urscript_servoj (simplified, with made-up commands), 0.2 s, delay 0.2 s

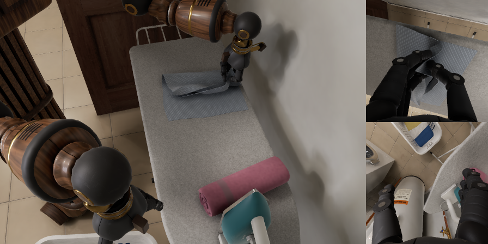R joints 54 0 62 0 -115 -90, 700 -237 1114, 0 0 -100, 0 100 0, 126, tips 0 -75 145, 23 74 147, 0 74 147, -23 74 147. L joints 40 14 55 4 -102 132, 628 396 942, -12 9 -99, 77 -62 -15, 0, tips 0 8 145, 23 0 145, 0 -8 148, -23 2 145. Torso joints 905. Camera 885 -338 1719, -31 50 -81, 85 53 0
right: servoj([0.9361, 0.0001, 1.0752, -0.0002, -2.0105, -1.5709])
right: rq_move(0)
right: set_thumb([0.000, -0.075, 0.145])
right: set_index([0.023, 0.074, 0.147])
right: set_middle([0.000, 0.074, 0.147])
right: set_ring([-0.023, 0.074, 0.147])
left: servoj([0.6913, 0.2396, 0.9686, 0.0739, -1.7765, 2.3096])
left: rq_move(255)
left: set_thumb([0.000, 0.008, 0.145])
left: set_index([0.023, 0.000, 0.145])
left: set_middle([0.000, -0.008, 0.148])
left: set_ring([-0.023, 0.002, 0.145])
set_torso([0.905])

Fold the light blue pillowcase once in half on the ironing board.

right: servoj([0.9354, 0.0003, 1.0768, 0.0000, -2.0112, -1.5710])
left: servoj([0.5574, 0.2732, 1.3037, 0.2007, -1.8937, 2.2829])
left: set_thumb([0.000, -0.001, 0.141])
left: set_index([0.023, 0.001, 0.144])
left: set_middle([0.000, 0.000, 0.145])
left: set_ring([-0.023, 0.003, 0.144])
